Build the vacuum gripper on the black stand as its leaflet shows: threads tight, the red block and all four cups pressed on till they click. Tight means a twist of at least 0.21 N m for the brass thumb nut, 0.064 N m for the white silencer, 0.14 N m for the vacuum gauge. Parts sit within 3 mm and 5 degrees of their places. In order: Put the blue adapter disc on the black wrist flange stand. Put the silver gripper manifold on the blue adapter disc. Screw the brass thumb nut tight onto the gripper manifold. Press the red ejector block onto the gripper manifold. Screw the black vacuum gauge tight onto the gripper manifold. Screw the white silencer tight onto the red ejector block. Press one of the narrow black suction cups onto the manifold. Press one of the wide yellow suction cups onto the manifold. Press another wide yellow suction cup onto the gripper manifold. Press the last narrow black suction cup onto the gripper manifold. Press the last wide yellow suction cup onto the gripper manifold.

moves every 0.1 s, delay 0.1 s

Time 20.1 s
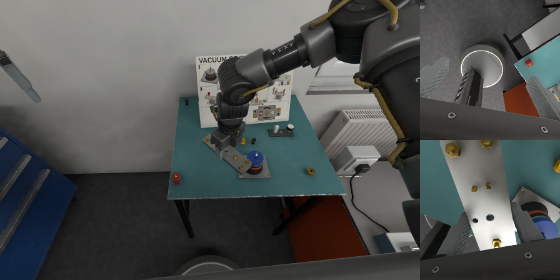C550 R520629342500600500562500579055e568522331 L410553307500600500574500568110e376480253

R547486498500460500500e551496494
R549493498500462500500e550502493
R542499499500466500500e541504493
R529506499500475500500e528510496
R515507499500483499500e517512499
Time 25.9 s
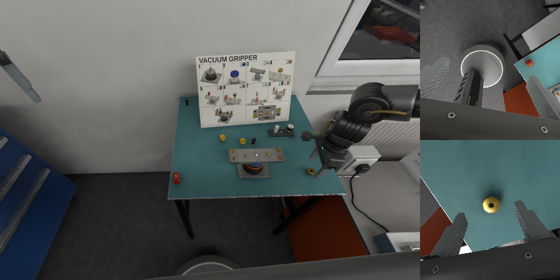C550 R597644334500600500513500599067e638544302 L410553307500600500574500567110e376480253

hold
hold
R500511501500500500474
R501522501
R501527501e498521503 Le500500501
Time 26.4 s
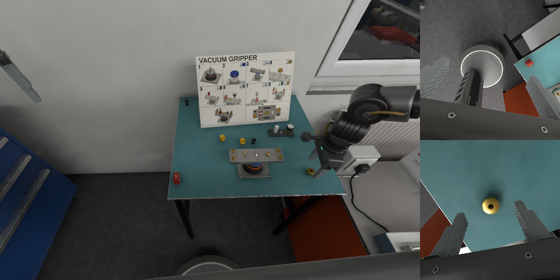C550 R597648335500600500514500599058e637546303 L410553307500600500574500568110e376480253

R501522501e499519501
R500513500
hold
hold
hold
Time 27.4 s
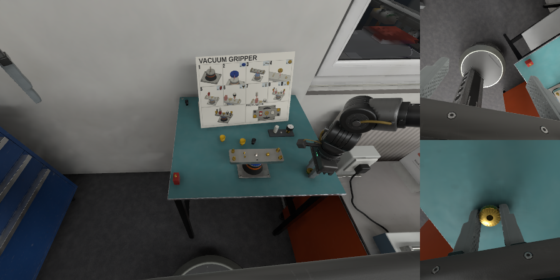C550 R598654335500600500514500599027e637551303 L410553307500600500574500568110e375480253

R498493500500499500500
R497479500
R488466502500492500500
R476459503500481500500
R464458504500473499500
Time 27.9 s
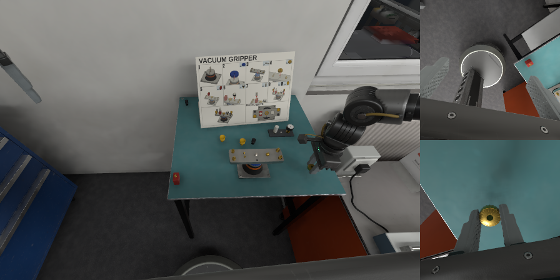C550 R594645335500600500506500600027e637548303 L410553307500600500574500568110e375480253

R457459505500470499500
R453462505500469500500e468473525
R452467506499470500500
R449476506499470500500
R445487506500470500500
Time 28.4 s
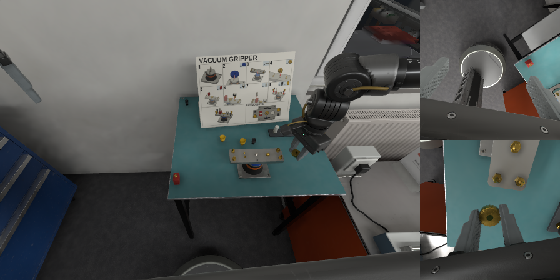C550 R570625338501600500451500587027e621533316 L410553307500600500574500567110e376480253

R443497507500470500500
R443502507500471500500
R453506506500475501500e456501520
R468510503500481501500e470502513
R484510501500488501500e482505507
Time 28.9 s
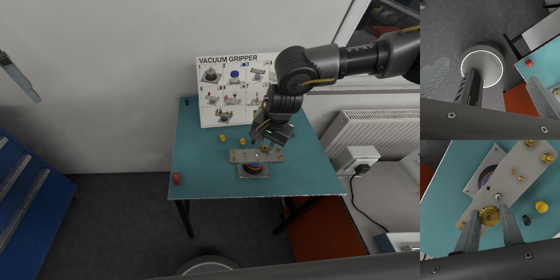C551 R546626341501600500419500558027e602532326 L410553307500600500574500568110e376480253

R494507501500494500500
R498503501
hold
hold
hold
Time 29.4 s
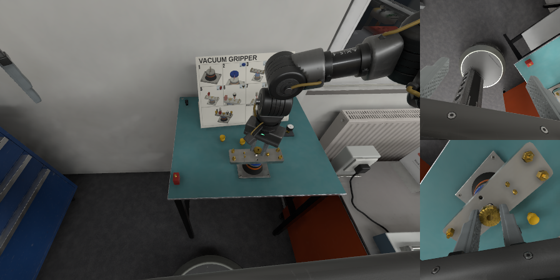C550 R543629341500600500414500552027e596534329 L410553307500600500574500568110e376480253

hold
hold
R500502500
R500504500
R500506500
R500506500
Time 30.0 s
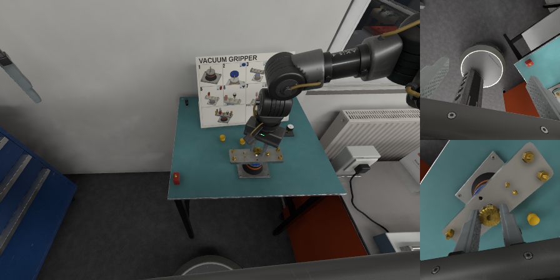C550 R543630341501600500414501552027e596535329 L410553307500600500574500568110e375480253

R500506500
R501506500
R500506499
hold
R500500500500500500500
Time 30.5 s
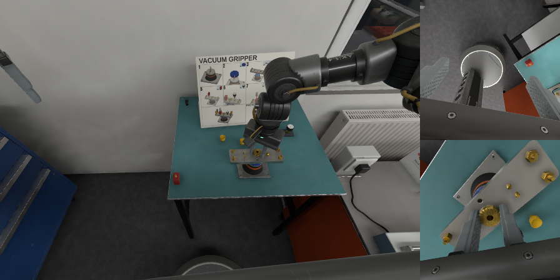C550 R543633342501600500415500552027e596536329 L410553307500600500574500568110e375480253

hold
hold
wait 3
R500500499500521501500
R500500499500543501500
R500500499500556501500
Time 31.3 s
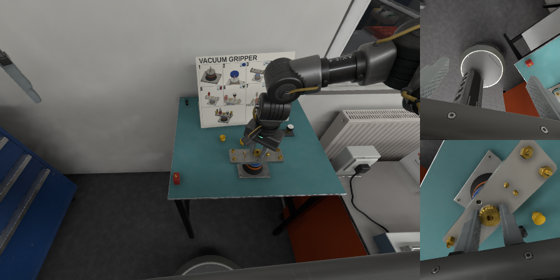C550 R543633342500600500425500566027e596537329 L410553307500600500574500568110e376480253

R499500499500557500500
R499500499500557500500e500495500
R499500499501556501500
R499500499501556500500e500498500
R499500499501556500500
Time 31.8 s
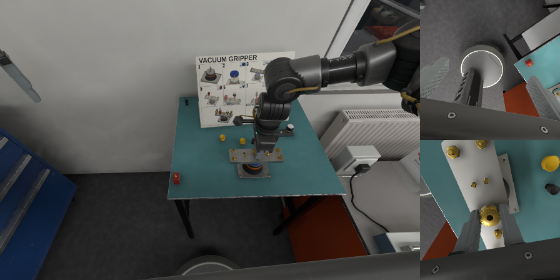C550 R543632341500600500524500597027e597538329 L410553307500600500574500567110e376480253

R499500499501556500500e502501500
R499500499501557500500e500495500
R500500500501556500500
R500500500500557500500
R500500500500557500500e503503500
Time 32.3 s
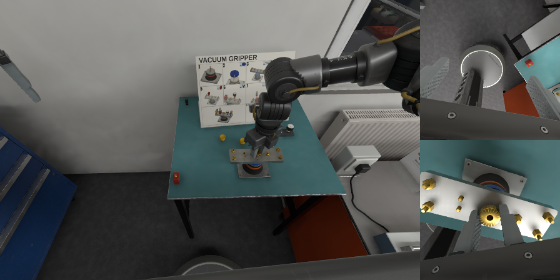C550 R543632341500600500594500535027e597538329 L410552307500600500574500568110e376480253

R500500500501557500500e499494500
R500500500500556500500
R500500500500556500500e501499500
R500500500500557500500
R500500500500557500500e502501500
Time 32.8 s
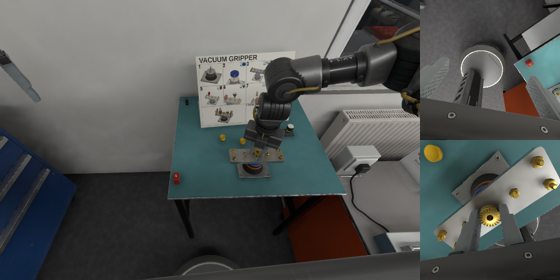C550 R543632341500600500586500450027e597538329 L410553307500600500574500568110e376480253

R500500500500557500500e500496500
R500500499500557500500
R500500499500556500500e502501500
R500500499500557500500
R500500499500557500500e500499500
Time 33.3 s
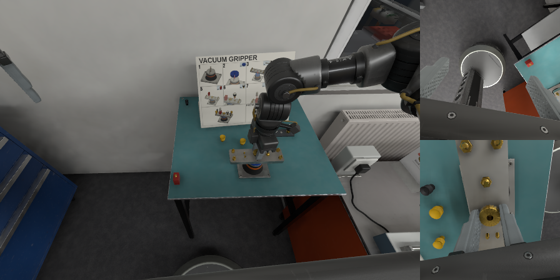C551 R543633341500600500506500400027e597538329 L410553307500600500574500568110e376480253

R500500499500557500500e499495500
R500500499500556500500
R500500499501556500500
R500500499501556500500e503506500
R500500499500553500500
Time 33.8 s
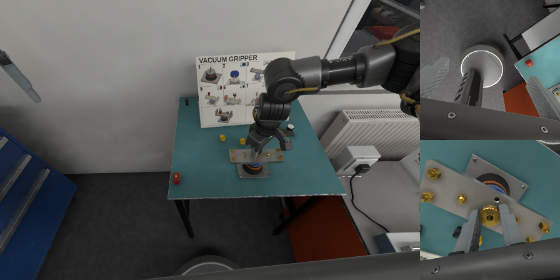C551 R543633341500600500415500448027e597539329 L410553307500600500574500568110e375480253

R500500499500535500500
R500500499500515500500
hold
hold
R500500499500500500510
R500500499500500500509
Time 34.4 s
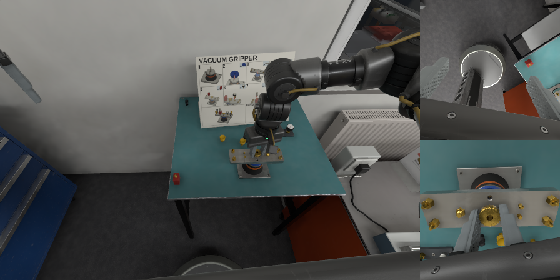C550 R543633341500600500403500477027e598541329 L410553307500600500574500568110e375480253

hold
hold
R500500500500496500500
R500499500500477500500
R500499500500457500500e498492500
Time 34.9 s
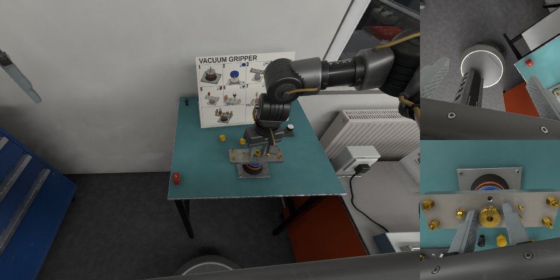C550 R543633341500600500403500476036e598541329 L410553307500600500574500568110e375480253

R500499500500445500500
R500500500500443500500
R500500500500442500500e497493500
R500500500500443500500
R500500500500442500500
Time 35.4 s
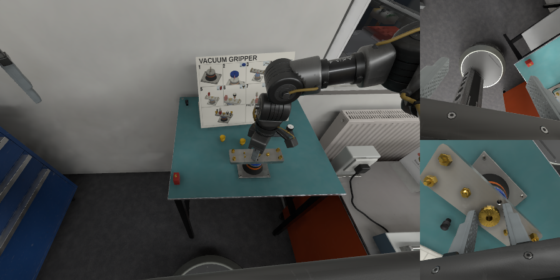C550 R543633341500600500456500410036e597538329 L410553307500600500574500567110e375480253

R500499500500443500500e497492500
R500500500500443500500
R500500500500443500500
R500500500501442500500e495493500
R500499500501442500500
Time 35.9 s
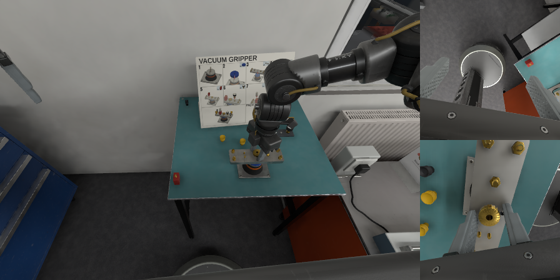C550 R543633341500600500560500420036e595534329 L410553307500600500574500568110e375480253

R500499500500443500500
R500500500500443500500e497491499
R500500500500442500500
R500500500500443500500
R500500500500442500500
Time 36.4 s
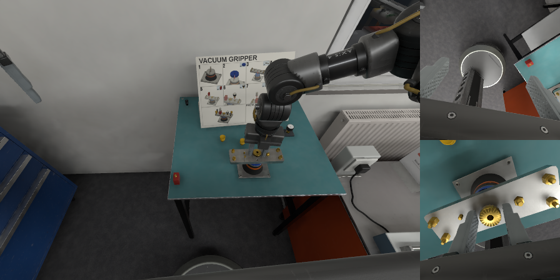C550 R543633341500600500600500508036e593529329 L410553307500600500574500567110e376480253

R500500500500442500500e494492500
R500500499500442499500e499495500
R500499500500443500500e501501500
R501500500500443500500
R501500500500442500500
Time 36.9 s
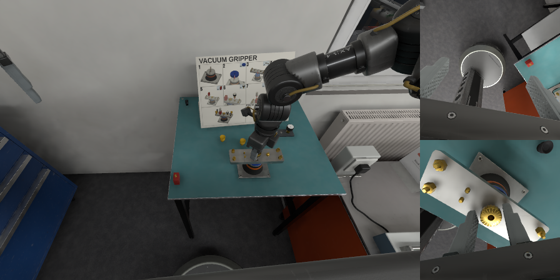C550 R543633341500600500547500588036e592528329 L410553307500600500574500568110e376480253

R500500499500442500500e501502500
R500500500500442500500
R500500500500443500500
R500500500500446500500
R500500499500465500500
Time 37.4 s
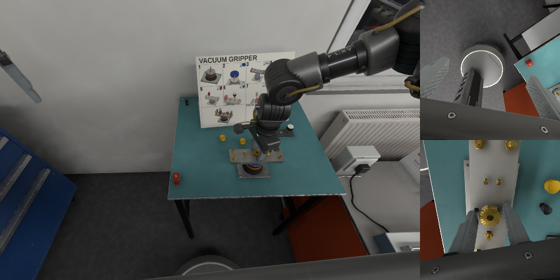C550 R543633341500600500451500587036e592527329 L410553307500600500574500568110e375480253

hold
hold
R500499501500500500500
hold
R500500500
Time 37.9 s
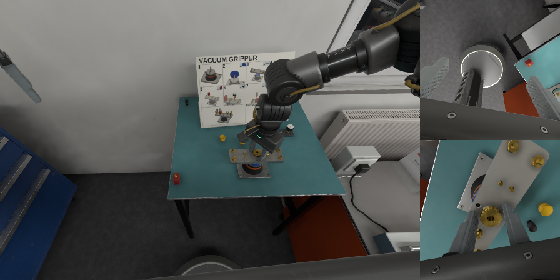C550 R543633341500600500434500575036e591527329 L410553307500600500574500568110e375480253

R500500499500500500464
hold
R500500500
hold
hold
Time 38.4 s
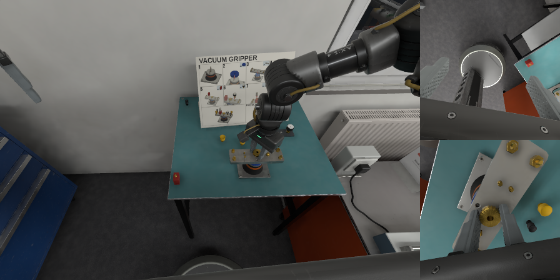C550 R543633341500600500434500575027e592527329 L410553307500600500574500568110e376480253

hold
R500500500500512500500
R500500500500533500500
R501500500500550500500
R501500500500556500500
R501500500500557500500e504505500
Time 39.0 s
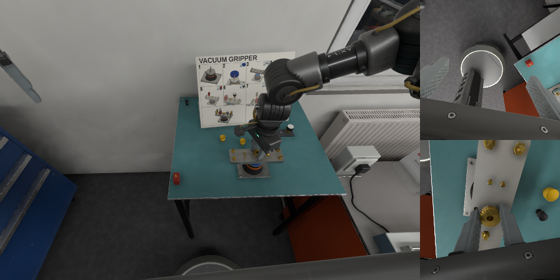C550 R543633341500600500467500594027e593529329 L410553307500600500574500568110e376480253

R501500499500557500500
R501500499500557500500
R501500499500557500500
R500500499500558500500
R500500499500558500500e504505500
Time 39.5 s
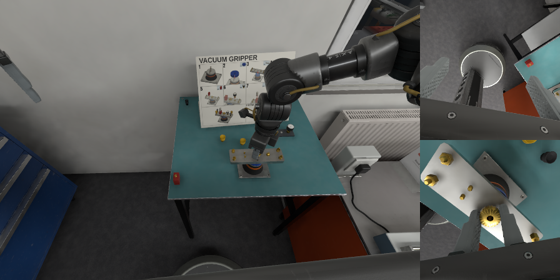C551 R543633341500600500560500580027e594532329 L410553307500600500574500567110e376480253

R500500499500557501500
R500500499500556500500
R500500498500557500500
R500500498500558501500e502506500
R500500498500557501500
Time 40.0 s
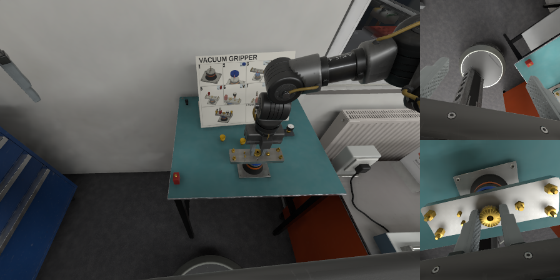C551 R543632342500600500600500492027e596536329 L410552307500600500574500567110e376480253

R500500498500557501500
R499500498500557501500
R499500499500557501500e501505500
R499500499500557501500e497496500
R499500499501557500500
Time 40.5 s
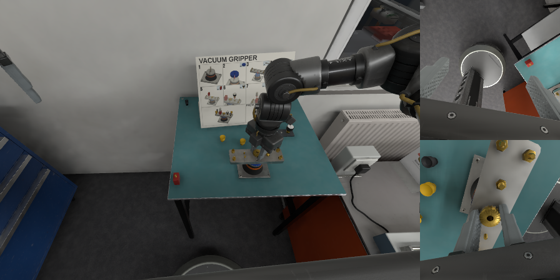C551 R543633341500600500548500412027e597539329 L410553307500600500574500568110e375480253

R499500499501557500500e500502500
R499500499501558501500
R499500499501557501500e500500500
R499500500501557501500e498495500
R499500500500557500500
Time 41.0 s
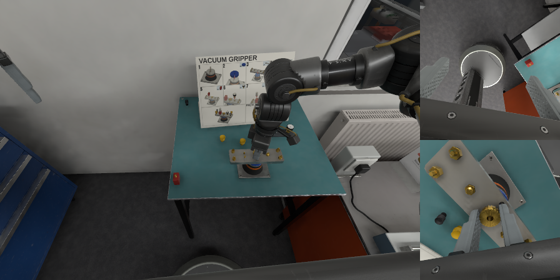C550 R543634341500600500445500417027e596539329 L410553307500600500574500568110e375480253

R499500500500557500500e500503500
R499500500501546500500
R499500500501524500500
hold
R500500500500501500500
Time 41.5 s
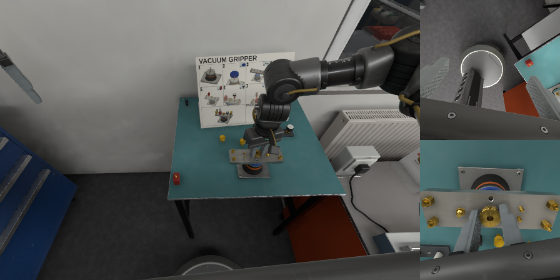C550 R543633341500600500404500473027e597540329 L410553307500600500574500568110e375480253

hold
hold
R500500500500500500510
R500500500500500500509
hold
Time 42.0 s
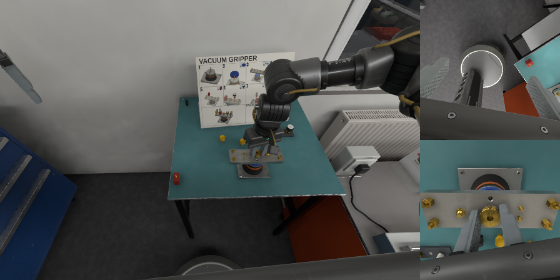C550 R543633341500600500403500474035e597540329 L410553307500600500574500568110e375480253

hold
R500500500501496500500
R500500500500477500500
R500500500500457500500
R500500500500446500500e496493500
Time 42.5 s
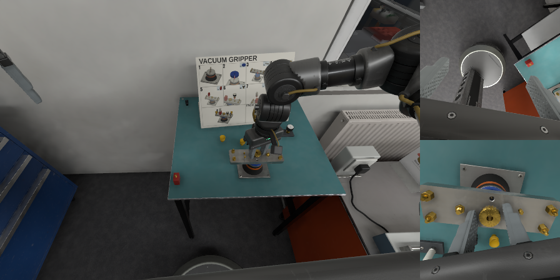C550 R543633341500600500415500447036e597539329 L410553307500600500574500568110e375480253

R500499500500443500500
R500499500500442500500
R500500500500442500500e496493500
R500500500500443500500
R500499500500443500500
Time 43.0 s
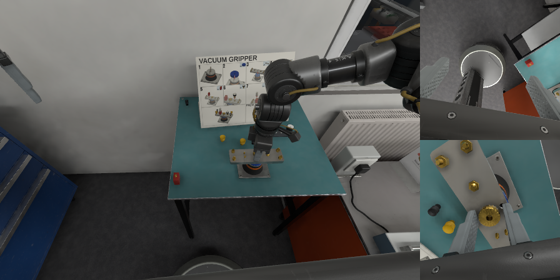C550 R543633342500600500499500400036e596535329 L410553307500600500574500567110e375480253

R500500499500443500500e495493500
R500500500500443499500
R500500500500443500500
R500500500500442500500e495492500
R500500500500443500500
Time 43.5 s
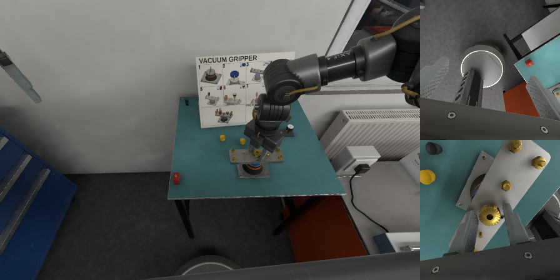C550 R543633341500600500583500444036e594532329 L410553307500600500574500568110e375480253

R500499500500443500500
R500500500500443500500
R500500500500443500500e496491499
R500500500500443500500
R500499500500443500500e500501500
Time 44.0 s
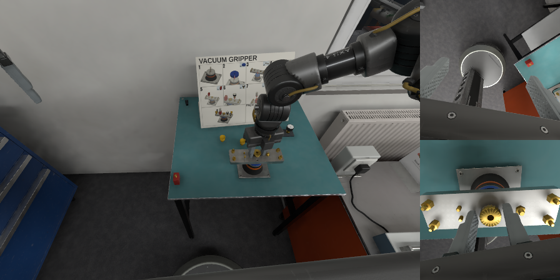C550 R543633341500600500595500530036e592529329 L410553307500600500574500567110e375480253

R500499499500442500500
R501500500500443500500
R501500500500443500500
R500500500500443500500e501503500
R500500499500443500500
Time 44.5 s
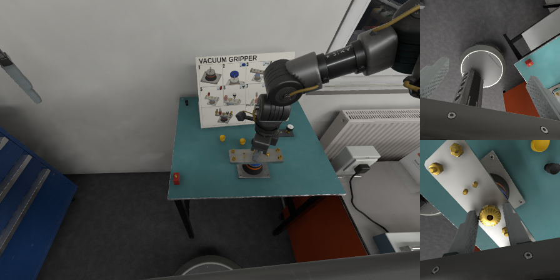C550 R543633341500600500516500599036e592528329 L410553307500600500574500568110e375480253

R500500500500443500500
R500500500500443500500e499499500
R500500500500446500500e501503500
R500500500500465500500
hold
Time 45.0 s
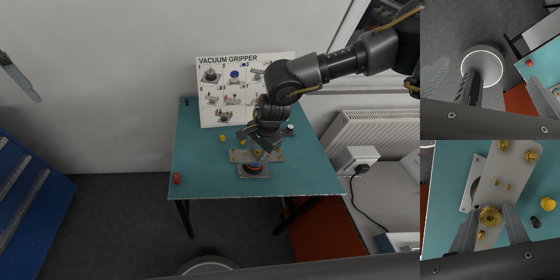C550 R543633341500600500437500577036e592528329 L410553307500600500574500567110e375480253

hold
hold
R500500499500500500464
hold
hold
hold
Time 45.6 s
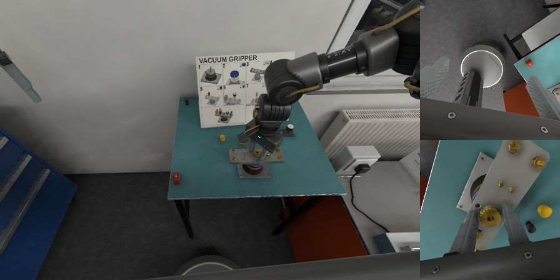C550 R543633341500600500432499573028e592528329 L410553307500600500574500568110e376480253

hold
hold
R500500500500512500500
R500500500500533500500
R501500500500550500500
R501500500500557500500
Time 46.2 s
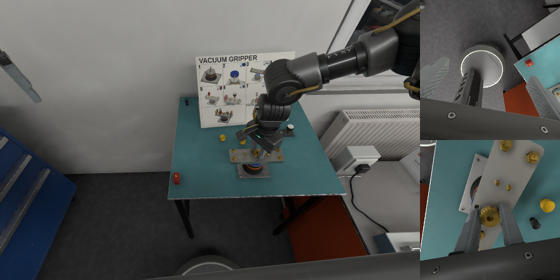C550 R543633341500600500448500585027e593529329 L410553307500600500574500568110e376480253

R501500500500558500500
R501500500500558500500
R501500499500557500500e504504500
R501500499500557500500
R501500499500557500500
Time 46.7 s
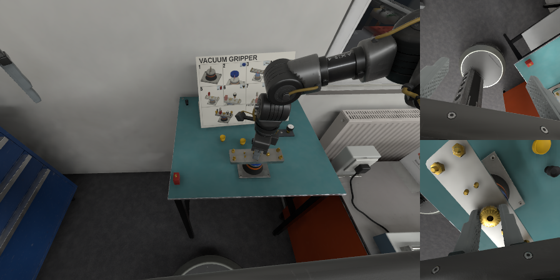C550 R543633342500600500543500590027e595534329 L410553307500600500574500568110e376480253

R500500499500558500500
R500500499500558500500
R500500498500558501500e502506500
R500500498500557501500
R500500498500557500500
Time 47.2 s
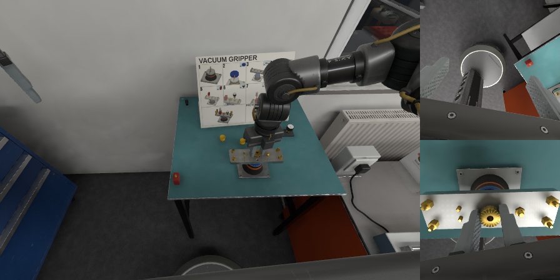C551 R543633342500600500599500513027e596537329 L410553307500600500574500568110e375480253

R500500498500557500500
R499500498500558501500e501500499
R499500498500558501500e499494499
R499500498500557500500
R499500499500557500500
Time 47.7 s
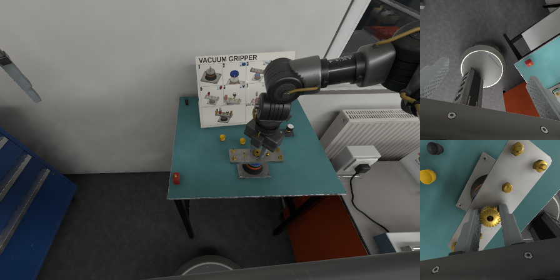C550 R543632342500600500565500424027e596537329 L410552307500600500574500567110e376480253

R499500499501557501500e502504500
R499500499501557501500e499495500
R499500499501557501500
R499500499500558500500e501500500
R499500500500558500500
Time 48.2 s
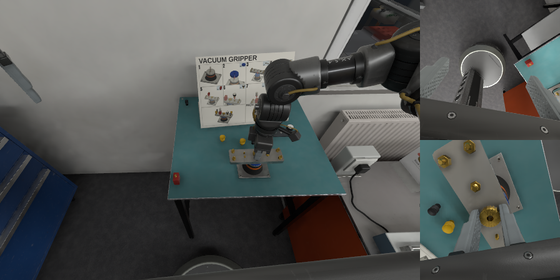C550 R544633341500600500471500404027e597538329 L410553307500600500574500568110e375480253

R499500500501557500500
R499500500501558500500
R499500500501546500500e503504500
R499500500501524500500
hold
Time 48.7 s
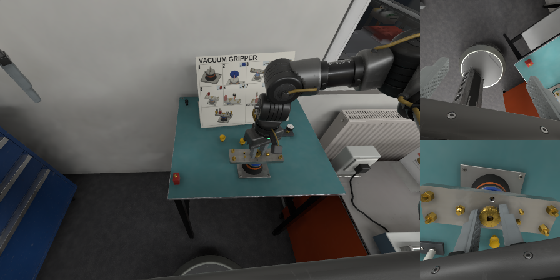C550 R543633341500600500405500468027e598541329 L410553307500600500574500568110e375480253

hold
hold
R499500500500500500510
R499500500500500500509
hold
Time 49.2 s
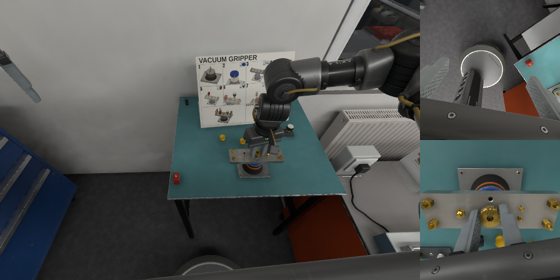C550 R543633341500600500403500474034e598541329 L410553307500600500574500568110e375480253

hold
R501500500500488500500
R501500500500467500500
R501500500500450500500
R500500500500443500500e498490500
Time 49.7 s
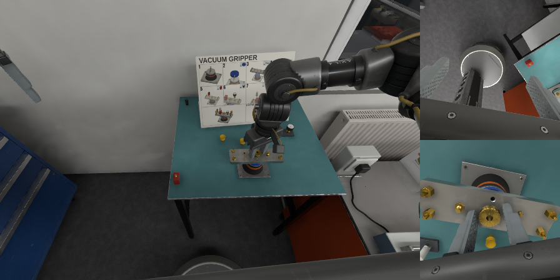C550 R543633341500600500420500440036e597540329 L410553307500600500574500568110e375480253

R500500500500442500500
R500499500500442500500
R500500500500443500500
R500500500500443500500
R500500500500443500500e497490500
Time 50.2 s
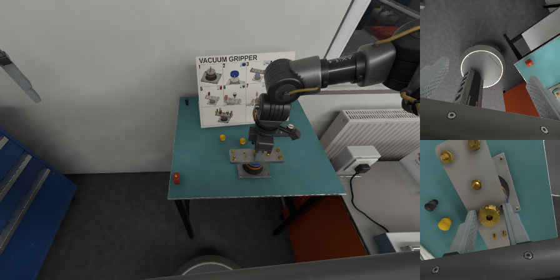C550 R543633341500600500508500400036e596537329 L410553307500600500574500568110e376480253

R501499500500442500500
R500499500501442500500
R500500499500443500500
R500500500500443500500e495492500
R500500500500442499500
